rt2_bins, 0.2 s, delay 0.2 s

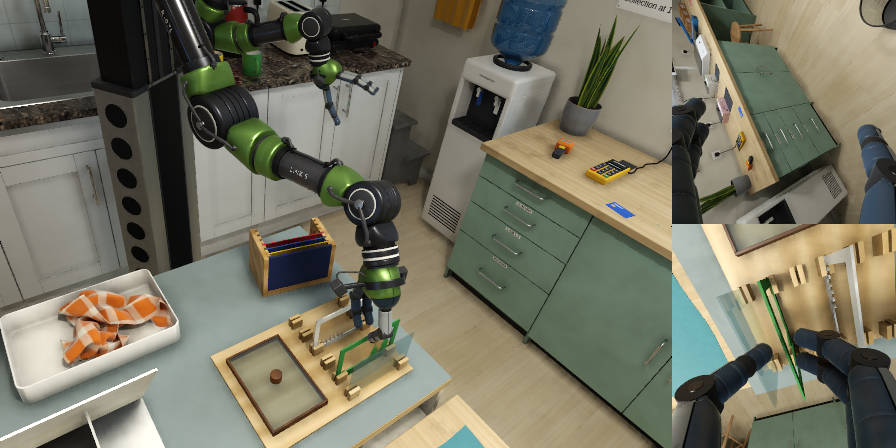R 642 -450 126, -1 0 -100, -65 76 1, 19, tips 0 -19 145, 12 17 147, -12 17 146. L 404 211 238, 79 -2 -61, -61 2 -79, 126, tips 0 75 145, 12 -74 147, -12 -74 147. Base. Camera 687 -1028 779, -18 78 -60, 94 31 12

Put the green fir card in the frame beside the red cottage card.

0 129 128 121 128 128 128 217 128 128 128 128 128 128 128 128 128 128 128 128 128 128 128 0 128 128 128 128 128 128 128 128 128 128 128 128
